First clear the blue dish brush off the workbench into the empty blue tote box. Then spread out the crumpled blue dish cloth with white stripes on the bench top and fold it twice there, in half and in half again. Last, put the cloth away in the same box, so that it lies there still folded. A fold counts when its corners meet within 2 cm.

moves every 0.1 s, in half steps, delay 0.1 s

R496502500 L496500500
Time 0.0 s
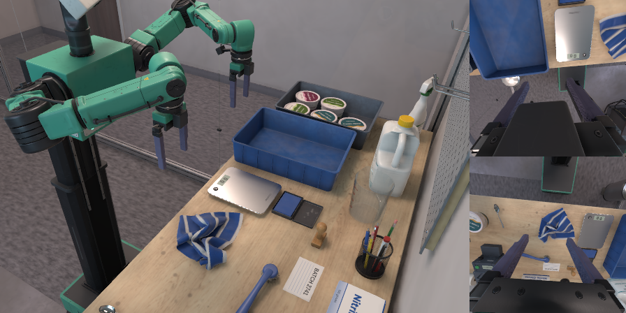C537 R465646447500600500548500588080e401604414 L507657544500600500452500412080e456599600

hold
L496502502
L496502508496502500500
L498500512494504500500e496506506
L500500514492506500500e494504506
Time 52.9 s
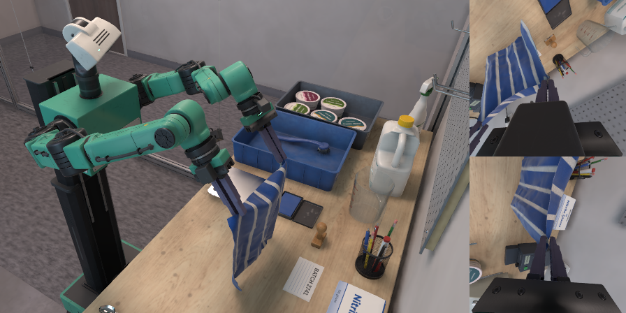C537 R508648400549583473580445476008e411627425 L535647449551581471578470555002e470628527

hold
hold
hold
hold
hold
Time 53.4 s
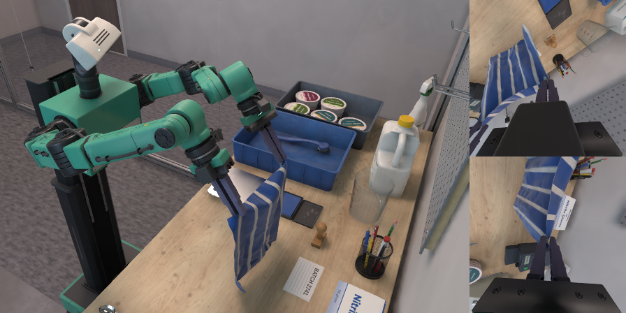C537 R508648400549583473580445476008e411627425 L535647449551581471578470555002e470628527

hold
hold
hold
hold
hold
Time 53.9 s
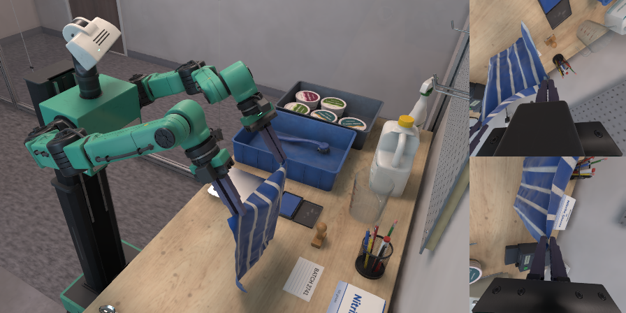C537 R508648400549583473580445476008e411627425 L535647449551581471578470555002e470628527

hold
hold
hold
hold
hold
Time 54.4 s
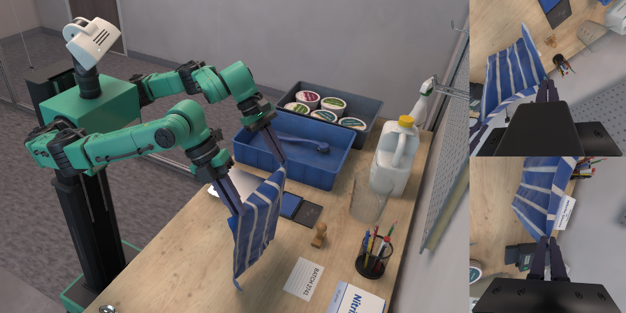C537 R508648400549583473580445476008e411627425 L535647449551581471578470555002e470628527

hold
hold
hold
hold
hold
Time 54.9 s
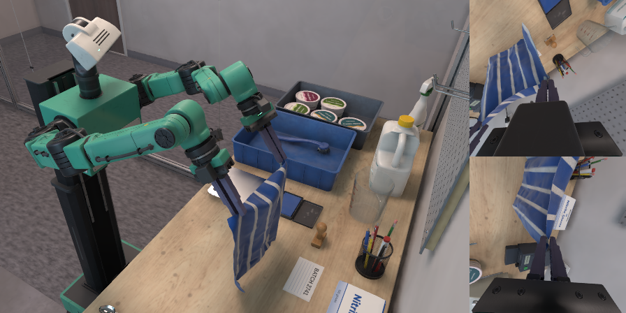C537 R508648400549583473580445476008e411627425 L535647449551581471578470555002e470628527

hold
hold
hold
hold
hold
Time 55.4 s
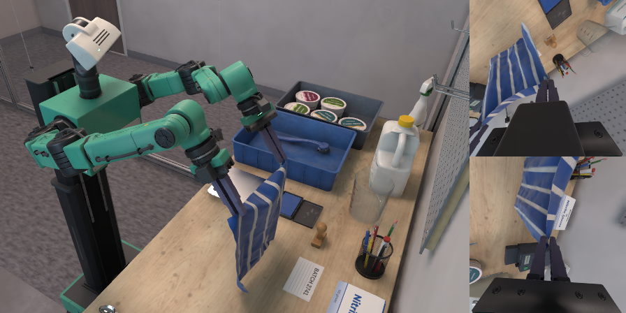C537 R508648400549583473580445476008e411627425 L535647449551581471578470555002e470628527

hold
hold
hold
hold
hold
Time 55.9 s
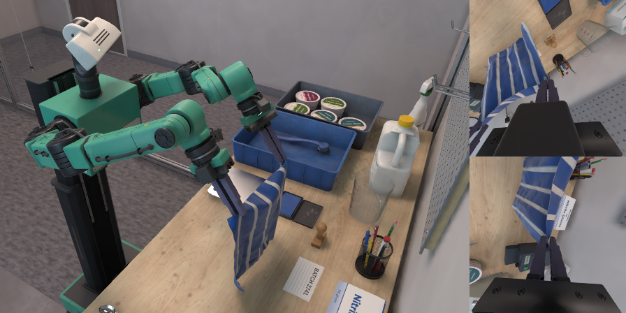C537 R508648400549583473580445476008e411627425 L535647449551581471578470555002e470628527

hold
hold
hold
R488512502500500502500 L488512504502500502500
R482526506502500504500 L482526508504502506500
R470550513506502508500 L472550513508504512500
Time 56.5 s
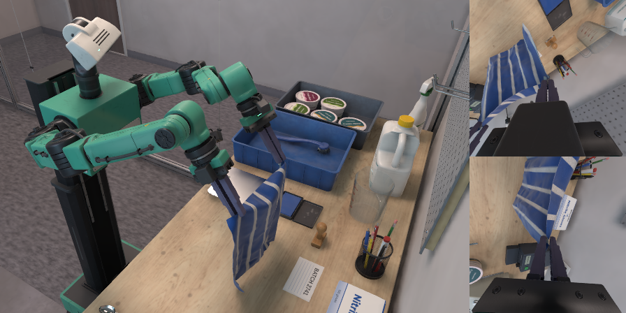C537 R507649400548583474581446476008e411628425 L534649450550582472578471555002e470628527

R460570517508502514500 L460570519512504516500
R452578521510502516500 L452578523514506516500e519518524
R447576525510502516500 L449576527512508516500
R439570529508504514500 L443572531512508514500
R437568531508504514500e476514481 L437568531510510514500
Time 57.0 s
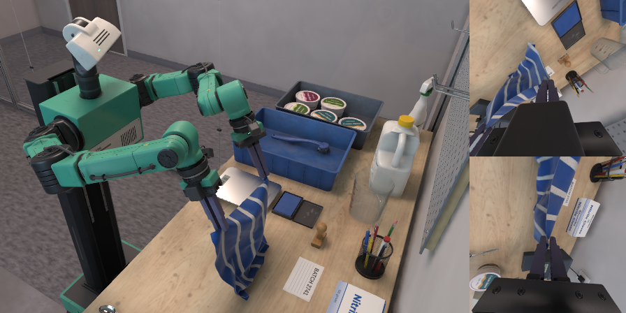C537 R497668406537590479586458471008e404633417 L524667455538590479585476548002e476632535

R435566529510502514500 L435566531510512514500
R435566529510502514500 L437566531510512512500
R437566529508504514500 L437568531510512512500
R437566529508504514500 L439568531510512514500e509518526
R437566529508504514500 L439566531510512514500
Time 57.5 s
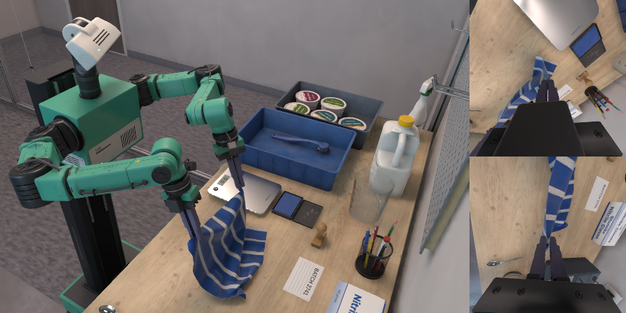C537 R481685415526595485589470465008e394638410 L508685464526595484591481536002e480639546

R437566529508504514500 L437564531510512512500
R437566529508504514500 L437566531510510512500
R437566529510504514500 L439566531510510514500
R437564529510502514500 L439566531510512514500
R437564529508502514500 L439566531510512512500
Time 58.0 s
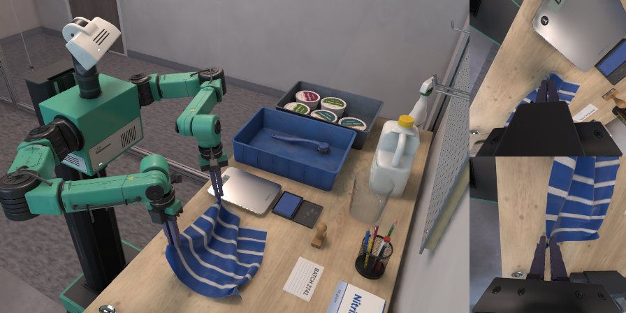C537 R466701422515598491590482461008e386644406 L493701472515598490596488526002e482644553

R437564529508504514500 L439564531510512512500e502520510
R439562531508504512500 L439562531510512512500e502520510
R445554527506502510500 L445554527508510510500e502520508
R452546521504502508500 L454546523506508508500e500514504
R460536517504504506500e498514500 L462536519504508506500e500514506
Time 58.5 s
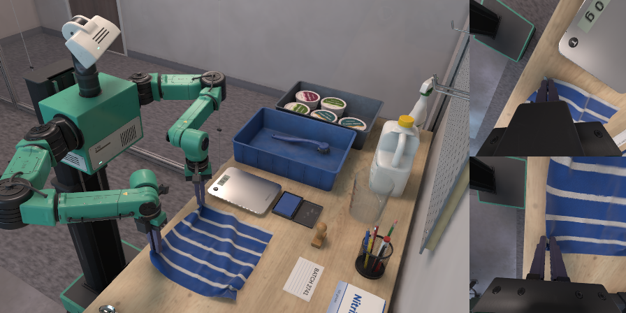C537 R449718431504600497590496457008e380649405 L477719481503600498599497514002e483650556

R466530515504502506500 L466528517504508504500e500516504
R478520510 L476518511e500506502
R484514506502500502522 L484514506500502502528
L492508502
R496502500
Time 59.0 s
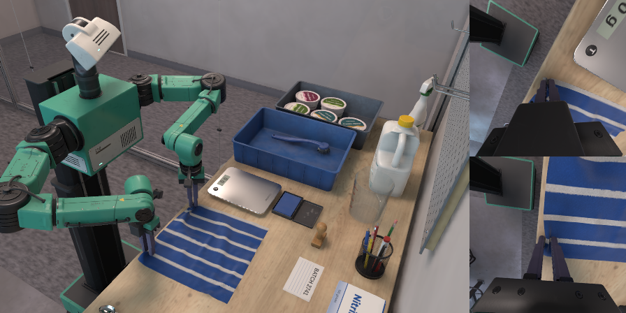C537 R443724434500600500590500456028e378651404 L471724485500600500600500510020e483652557

hold
hold
R494496500 L496496500
R492488502 L494488502500498500500
R488474500500502500500 L492472504500484500500
R488464498 L492460508500468500500
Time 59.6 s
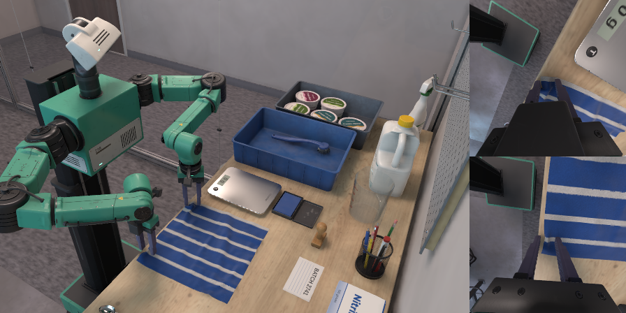C537 R443722435500600500590500456030e377651404 L470722485500600499599500512030e482652558

R490460492500502500500 L498454510502446500500
R494462488500502500500 L506458510502428500500
R496476488500502500500 L508472508500418500500
R496488492 L504486506500414500500e498490510
R496492494 L502494504502412500500e498486502
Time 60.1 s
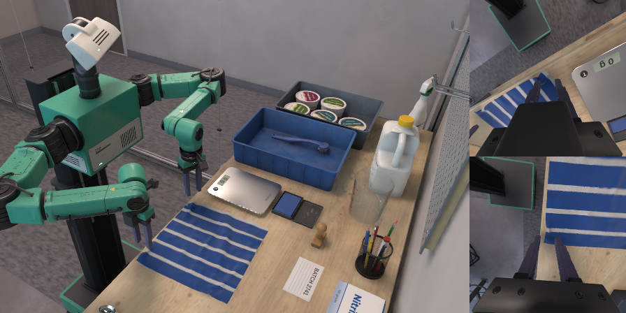C537 R441713433500600500589500454030e374649404 L472712488500600499575500566030e482648561

R496494494500502500500 L500494504502412500500
R496494492 L500494504500412500500
R496494494 L502494506500412500500
R496494494 L502496506500412500500
R496494494 L502496506500412500500e498492506
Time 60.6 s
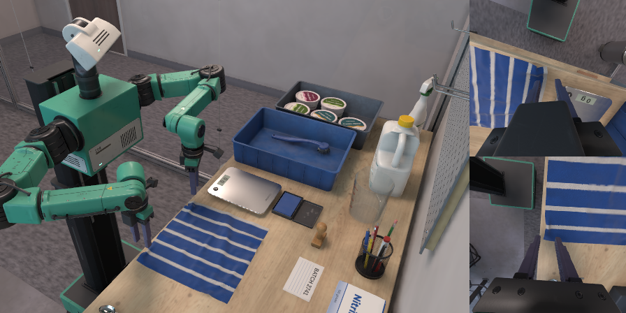C537 R441711431500600500588500453030e373649404 L473710489500600500501500600030e481646563

R496496492 L502496506502412500500
R496496492 L502496506502412500500
R494494494500502500500 L502496506500412500500
R494494494 L502496506500416500500
R496496496 L500496506500436500500e496490504
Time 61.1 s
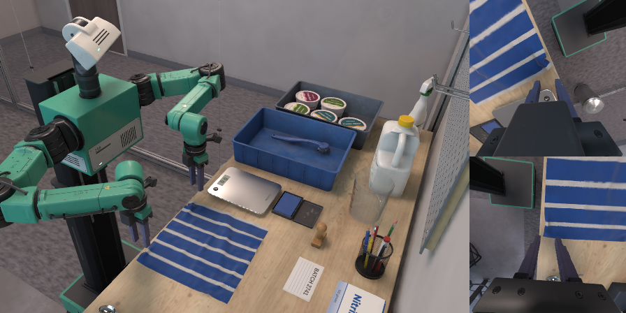C537 R441709430500600500588500453030e372648404 L474709491500600500433500574030e481645565

L498498502500462500500
L498500500502484500500
hold
hold
L498502500500500498500
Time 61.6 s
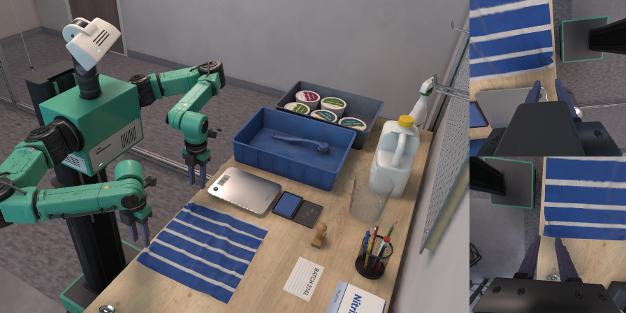C537 R441708429500600500588500452030e371649404 L475708492499600500412499548030e481643565

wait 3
R496502498
L498500498
hold
L498500498
hold
hold
R494532498500498500496 L482532484500498500496
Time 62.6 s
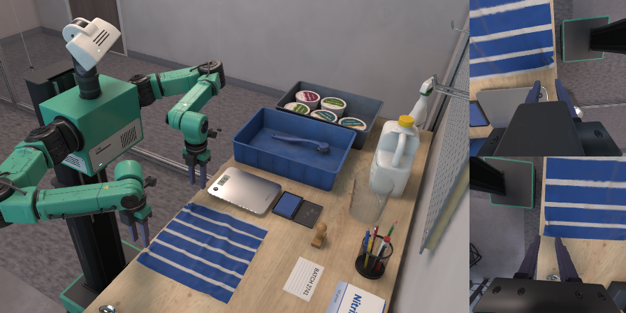C537 R441708429500600500588500452030e371649404 L475708491500600500412500548030e481643565

R490562498500496500494e510504500 L467562471500496500494
R490568496500496500500e512506500 L467566471500496500500
R494556496e510512498 L476556479
R496546498500498498500e514514500 L486546488498498500500
R496536500e512506500 L492536498
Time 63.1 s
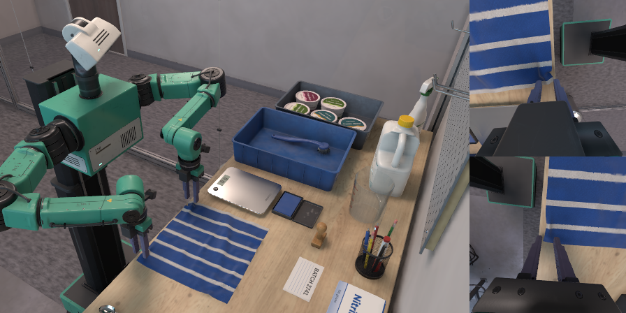C537 R440720429500600500589500455024e371651404 L470719487500600501411499546024e482648557

R496520500 L496522500
hold
R496510498502500502476 L496510500502500500490
L496510500502500500490
L498510500500500502492
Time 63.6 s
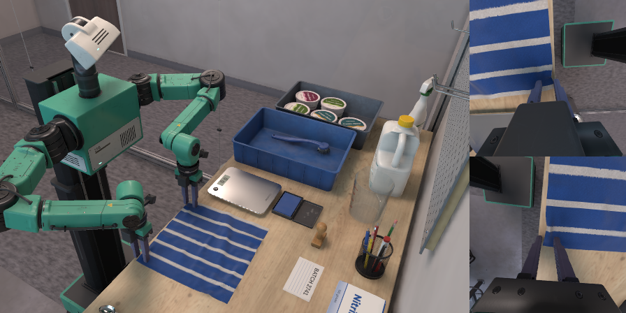C537 R439725429501600499589499455024e372652404 L469724486500600500411500545016e482650556

L498510500500500502493
hold
L498510500502500500495
hold
hold
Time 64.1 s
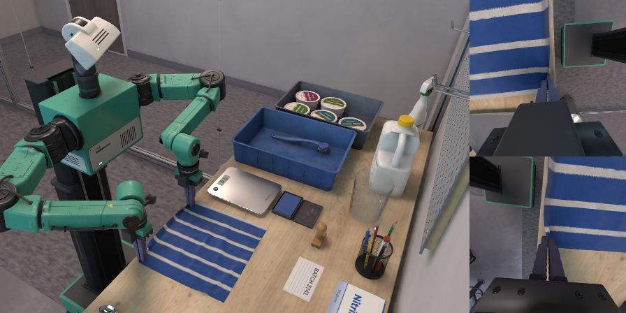C537 R440724429501600500589499455003e372652404 L469724486500600500411500545002e482650556

L496510500e500494504
Le496462492
Le492440486
Le488436484
Le482432478
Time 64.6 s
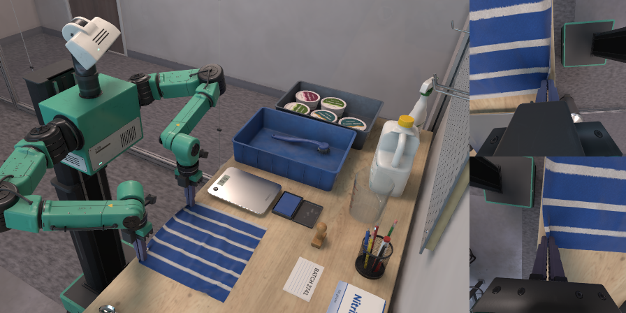C537 R440724429501600500589499455003e372652404 L469724486501600500411501545002e481642554

Le477434474
Le471434471
Le467438467
L496510500500500502500e463444463
Le459450459
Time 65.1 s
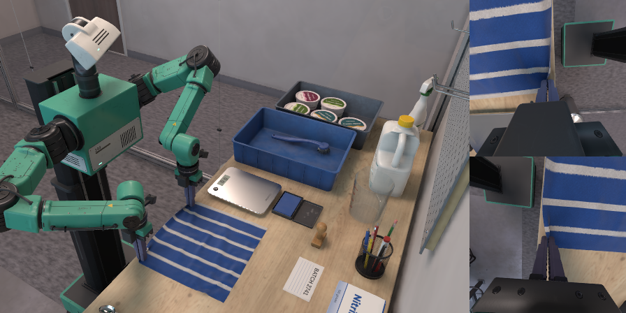C537 R440724429501600500589499455003e372652404 L469724486501600500411500545002e474624547

Le457456457
R496508498 L498508500e461466463
R502502496 L504502498
R512490492 L512490494
R530468485 L528466485
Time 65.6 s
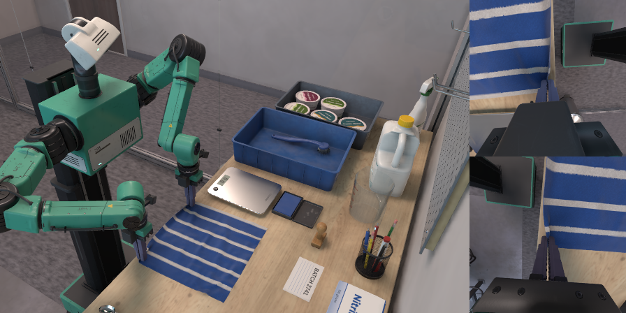C537 R440724429500600500589500455003e372652404 L469724485500600500411500545002e464613538

R542446479 L544446479
R551436475 L551438475
R559438471 L557438473e526526515
R563438467 L563438471
R567440467 L567440469
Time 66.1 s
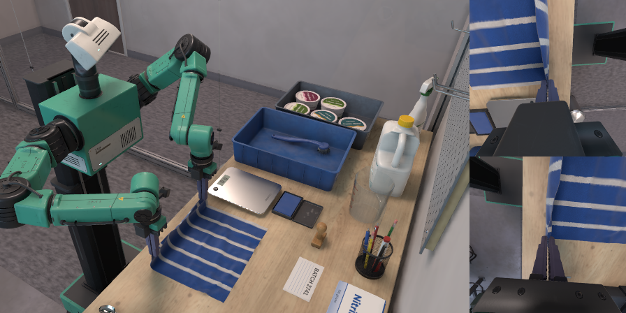C537 R451712424500600500589501455003e381648405 L480712480499600500411500545002e468615544

R569446467498500498500 L569446467
R571458464 L571460466
R571492464496500494500 L571494466e511542448
R571528464494500492500 L569528467e511554438
R567552465494500490500 L565548467
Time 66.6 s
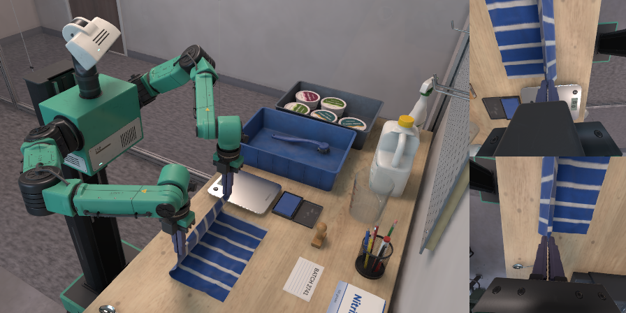C537 R470698414500600501589500455003e398644411 L500698472499600500411499545002e471622537

R559560467496500490500 L559556471
R549556473496500492500 L549556475
R542548477496500492500 L542548479e487576432
R534540481496500492500 L533536475498504494500e474580429
R522530486 L517518470496506492500e477580444
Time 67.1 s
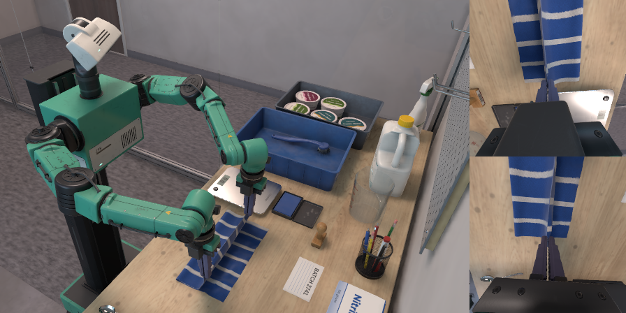C537 R489712405506600497589493455003e412650418 L518712463498600501411498545002e471640521

R512522490498500496500 L508518490498500496500
R504514496 L502522518502494500500
Re516506514 L496514518e498534498
Re512504510 L492504512e504524506
R494502500e512502512 Le502514504
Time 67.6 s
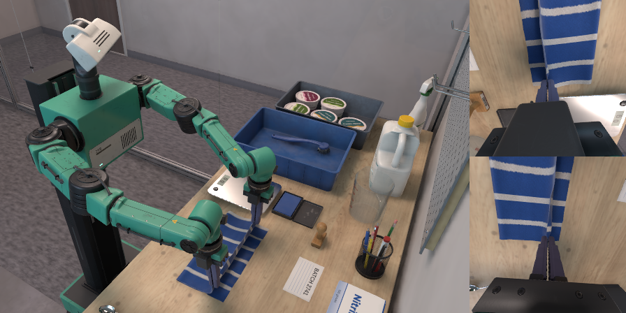C537 R494716403509600496589490456003e416653422 L522717461499600500411499545002e467654512

Re514500516
hold
hold
R492502502
hold
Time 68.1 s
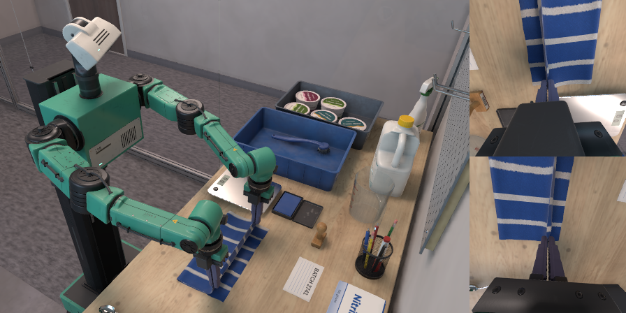C537 R494716403509600496589490456003e416653422 L523717461500600500411500545002e467655512

R500510498498502496500 L498508502496500496500
R510524492496502492500 L516522494490502488500e494516494
R518532488494502488500 L526530487488502484500e504520508
R520532486494502486524 L526530487488502482524e514518518
R512522490496502490500 L516522494492502488500e506512510
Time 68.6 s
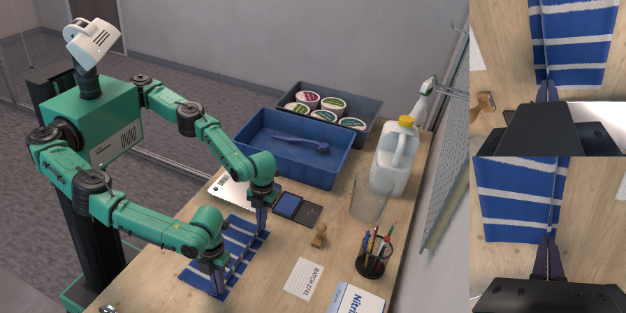C537 R498721401515599493588484455003e417655423 L528721458507600494412509546002e467657513

R500510498
L492500504498500498500
R494504500500500498500 L490502504498500498503
R498502500 L494498504e496500498
R502498498498500496506 L496496502498500496503e477502476
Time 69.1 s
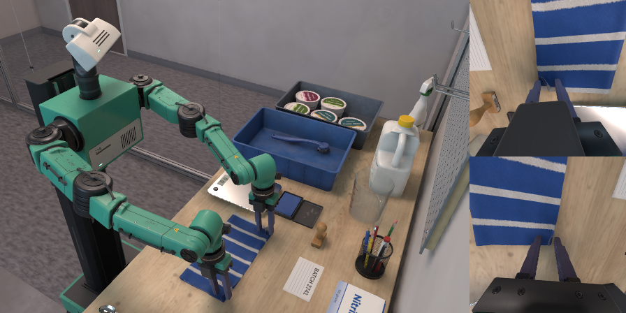C537 R499723400518598491587480454027e417657423 L530723457511599490412514546029e468658514

R502482498498502494500 L498482502498500496500e510492514
R500460500500504494500 L496458508498500496500e545482557
R500450508502512496508e510488510 L494446522496500498500e549474567
R498462522504528498500e512486516 L485454542496500502500
R493480532506542500500e516486518 L475466559498500506500
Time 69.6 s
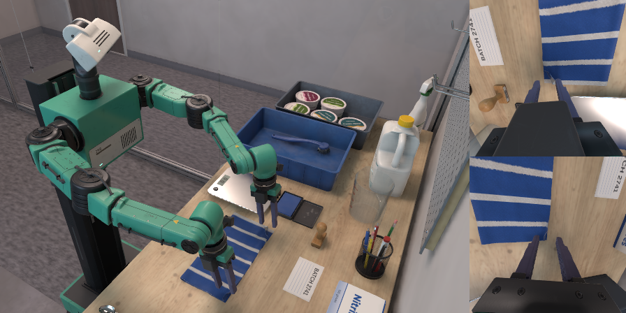C537 R501716399521597490584477451035e417654422 L532716457513598488413517546032e473654521

R493484538510552500500 L473468571498500508500
R491486542512560500504 L472468579498500510503
R493484544512564500500 L470466583500502512500
R493484546510564498500 L470466583500502512500
R493486546512562498500 L472466583500500512500
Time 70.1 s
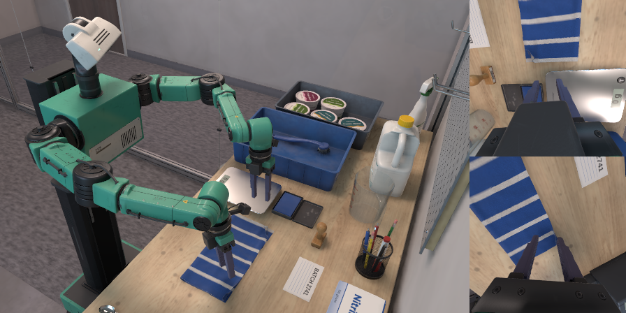C537 R502710411515598489544483412039e419650424 L526705478506599486412512546035e482648548

R493484546512562500505 L470468583500500512500
R493484546512564500500 L470468581500502512500
R493486546512564500500 L472466583500502512500
R493486546512564500500 L472466581500500512500
R493484546512564500500 L472466581500500510500
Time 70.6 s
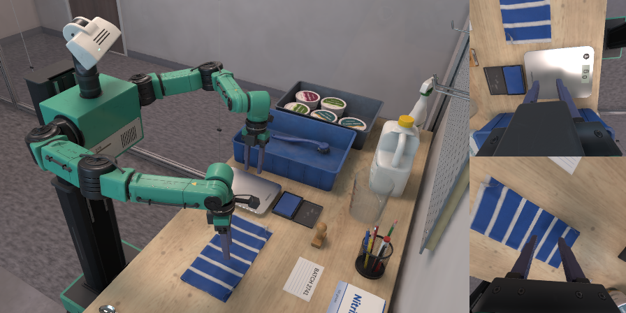C537 R502706424510599492486494401044e421647428 L519696501497599485411505546035e480646570

R493488538508552498500 L475472567500502510500
R493492524506532498503 L481484542
R494498510504516500500 L488492520
R494502502502506500500
hold
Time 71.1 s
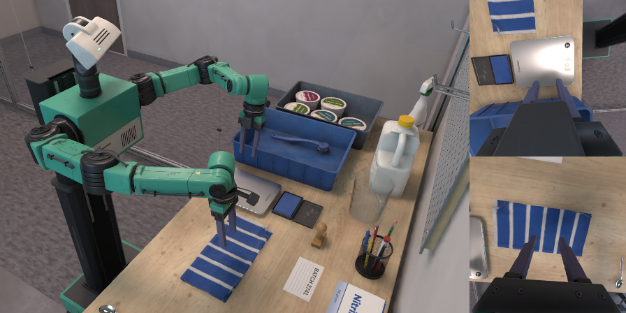C537 R502703431509599495454500411047e422646430 L516690513493599485412501547035e476646581

hold
hold
hold
hold
hold
hold
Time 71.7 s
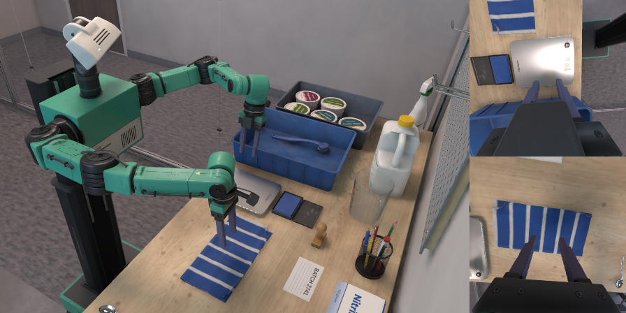C537 R502703431509599495454500411047e422645429 L516690513492599485412500547035e476646581

hold
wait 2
R494502498 L500506488500498500500
L505512470502496498500
L513522442504492492500
L518532416506488488500
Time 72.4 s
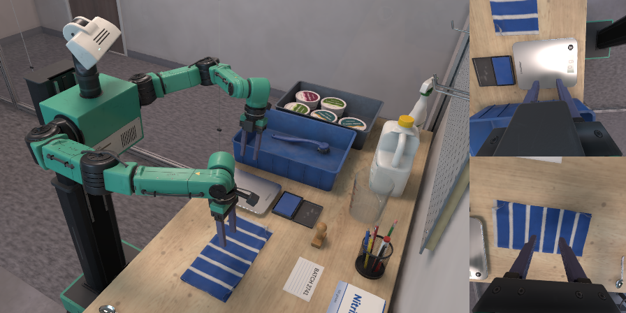C537 R502703431509599495454500411047e422646429 L517692509494599486411501545035e477646579

L522538404506486488500
L524538403506486486500
L524538405506486486500e512504398
L522536404506486486500e502506390
L522536404506486486500e490510384
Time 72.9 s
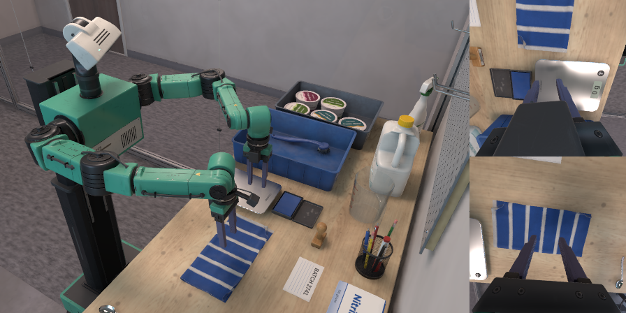C537 R502703431509599495454500411047e422646429 L523701486504600491406507535035e482647556

L522540408504486486500
L520546420502490486500
L517552434500494486500
L511556450498496486500
L505556464498498488500
